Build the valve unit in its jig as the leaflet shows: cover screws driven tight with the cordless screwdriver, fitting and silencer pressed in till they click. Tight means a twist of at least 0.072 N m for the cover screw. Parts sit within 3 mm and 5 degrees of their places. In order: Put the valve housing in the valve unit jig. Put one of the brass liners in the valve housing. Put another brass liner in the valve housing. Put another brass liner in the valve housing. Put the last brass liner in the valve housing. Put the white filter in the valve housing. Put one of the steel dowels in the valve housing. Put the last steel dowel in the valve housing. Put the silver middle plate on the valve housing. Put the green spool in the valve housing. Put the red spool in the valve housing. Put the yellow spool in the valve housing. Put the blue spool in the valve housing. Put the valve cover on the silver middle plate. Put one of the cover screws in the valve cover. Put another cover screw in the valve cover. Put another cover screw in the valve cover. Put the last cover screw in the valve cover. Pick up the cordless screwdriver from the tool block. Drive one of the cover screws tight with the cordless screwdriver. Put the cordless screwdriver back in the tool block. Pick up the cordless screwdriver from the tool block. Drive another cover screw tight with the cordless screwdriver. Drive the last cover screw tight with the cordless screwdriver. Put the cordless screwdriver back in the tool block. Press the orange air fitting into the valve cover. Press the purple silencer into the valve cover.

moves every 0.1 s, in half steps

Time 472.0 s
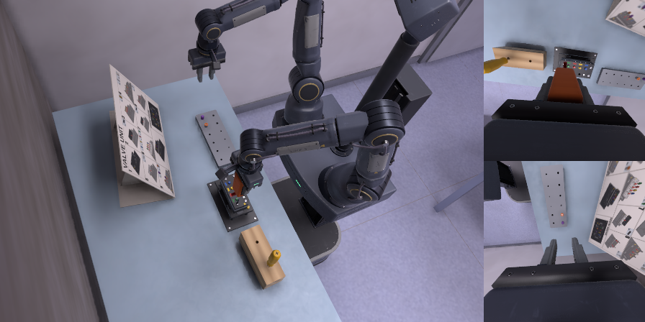C559 R499763481500600500409500459029e569683510 L533772387499600500454500589042e604681388

hold
hold
hold
hold
hold
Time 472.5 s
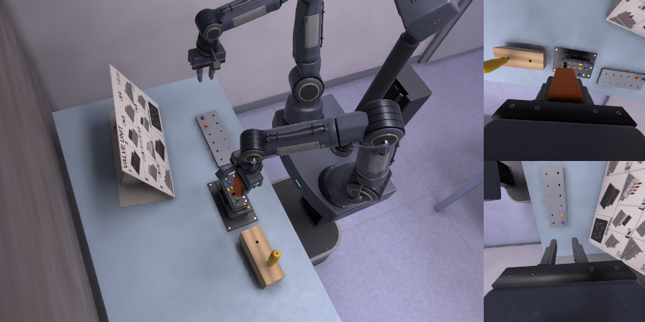C559 R499763481500600500409500459029e569683510 L533772387499600500453500588042e604681388

hold
hold
hold
hold
hold
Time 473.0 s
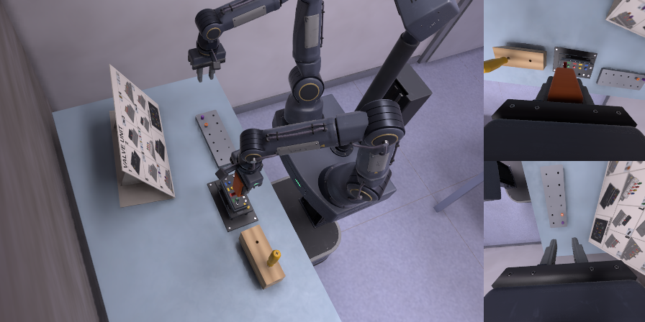C559 R499763481500600500409500459029e569683510 L533772387499600500454500589042e604681388

hold
hold
hold
hold
hold
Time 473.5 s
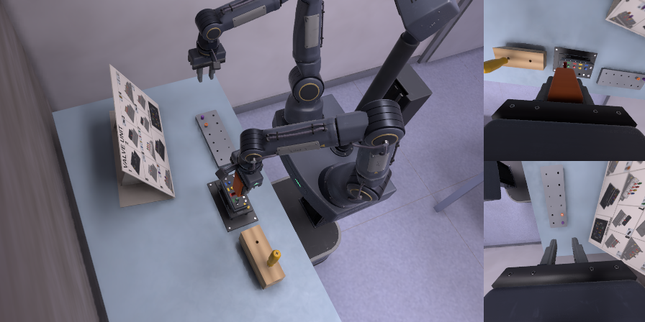C559 R500763481500600500409500459029e569683510 L533772387499600500454500589042e604681388

hold
hold
L504504501
hold
hold
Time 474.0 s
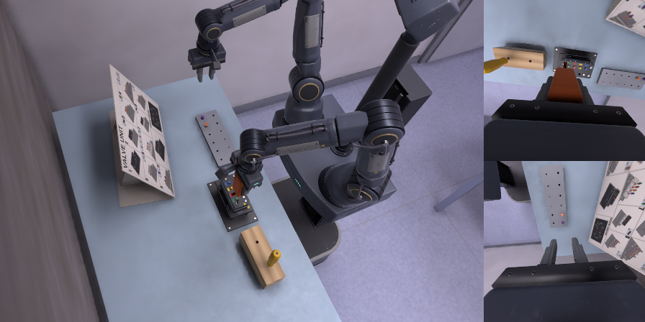C559 R499763481500600500409500459029e569683510 L533772387499600500454500589042e604681388

hold
hold
hold
hold
hold
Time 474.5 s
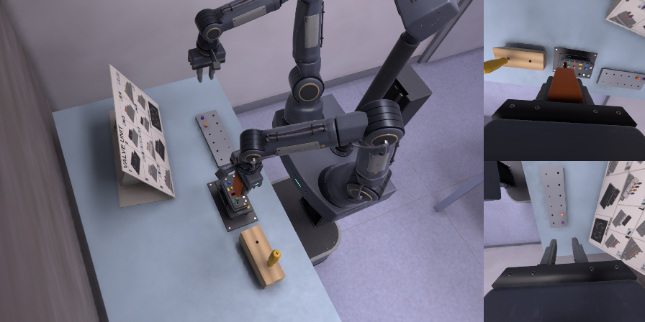C559 R499763481500600500409500459029e569683510 L532772387499600500454500589042e604681388

L501502499
hold
hold
L503504497
L501502496
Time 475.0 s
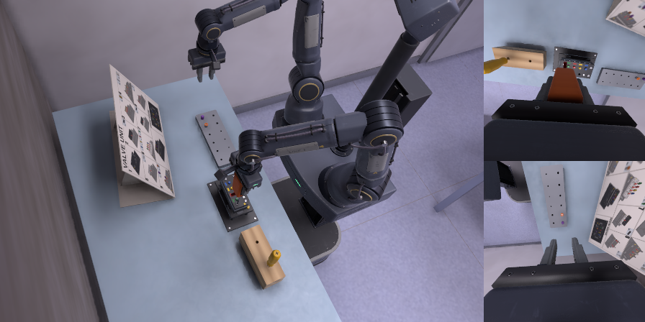C559 R499763481500600500409500459029e569683510 L532772387500600500453500588042e603681388

L501504499
hold
hold
L504504498
L506502500
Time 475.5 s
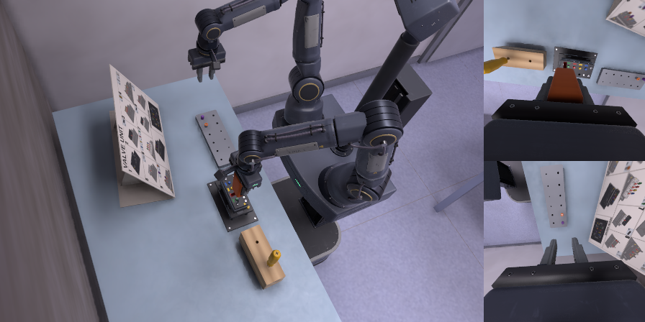C559 R499763481500600500409500459029e569683510 L532772387500600500453500588041e603681388

L506504500
hold
L504504501
L506504503
hold
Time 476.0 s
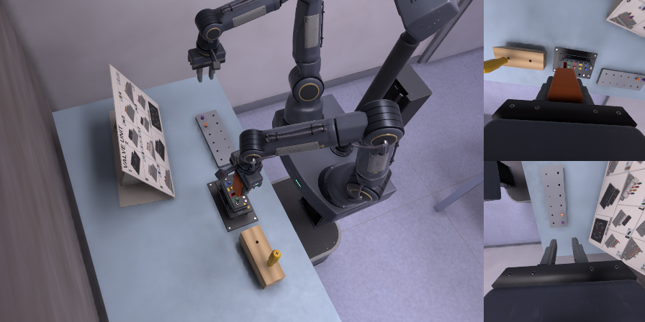C559 R499763481500600500409500459029e569683510 L532772387499600500453500588042e603681388

L506504503
L504504501
L503502500
L503504500
hold
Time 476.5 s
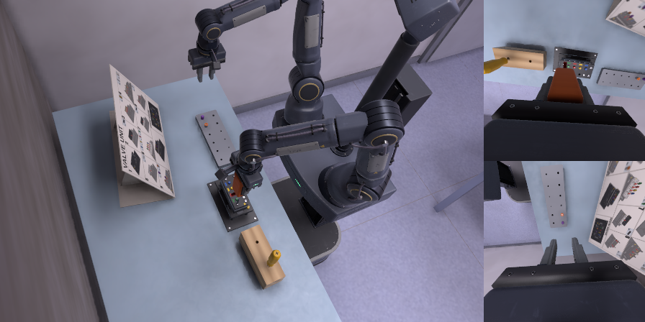C559 R500763481500600500409500459029e569683510 L532772387499600500454500589042e604681388

L504506501
L506504503
hold
hold
hold
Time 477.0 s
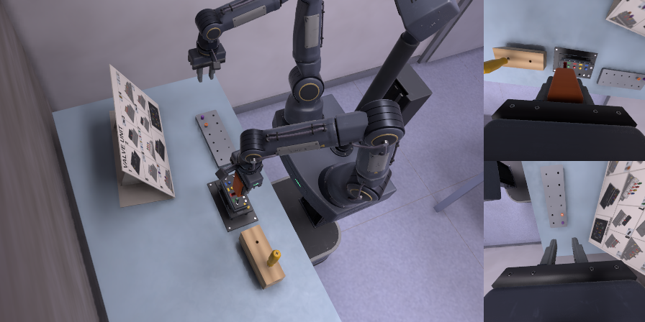C559 R499763481500600500409500459029e569683510 L533773387499600499454500589042e604681388

L503504500
hold
L507504498503502500500
hold
L506504503
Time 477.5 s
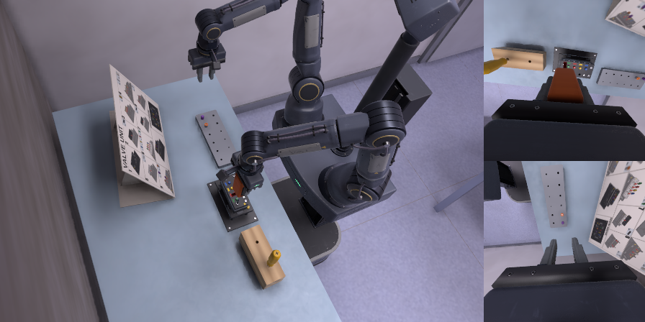C559 R500763481500600500409500459029e569683510 L533773387498600500454499589042e604681387

hold
L504504504
L504506501
hold
hold
